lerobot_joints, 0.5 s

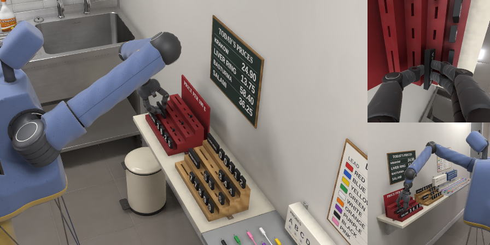R joints 115 -2 -114 104 -68 -5 20, 730 187 93, 41 -3 -91, -91 8 -41, 9, tips 0 -18 177, 15 13 177, -15 14 176. Torso joints 645. Base. Camera -111 -1680 1449, 38 72 -58, 89 -46 1
{"j1.pos": 115.2, "j2.pos": -1.9, "j3.pos": -114.2, "j4.pos": 104.2, "j5.pos": -68.1, "j6.pos": -4.8, "j7.pos": 19.8, "grip.pos": 6, "thumb_x.pos": 0.0, "thumb_y.pos": -18.3, "thumb_z.pos": 177.0, "index_x.pos": 15.2, "index_y.pos": 13.4, "index_z.pos": 177.3, "middle_x.pos": -15.2, "middle_y.pos": 13.7, "middle_z.pos": 176.3, "t1.pos": 644.8, "forward.pos": 0.0, "left.pos": 0.0, "turn_left.pos": 0.0}

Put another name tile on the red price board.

{"j1.pos": 115.1, "j2.pos": -1.9, "j3.pos": -114.3, "j4.pos": 104.1, "j5.pos": -68.0, "j6.pos": -5.0, "j7.pos": 19.7, "grip.pos": 13, "thumb_x.pos": 0.0, "thumb_y.pos": -24.2, "thumb_z.pos": 176.8, "index_x.pos": 15.2, "index_y.pos": 18.6, "index_z.pos": 177.6, "middle_x.pos": -15.2, "middle_y.pos": 19.6, "middle_z.pos": 176.6, "t1.pos": 644.7, "forward.pos": 0.1, "left.pos": 0.0, "turn_left.pos": 0.0}
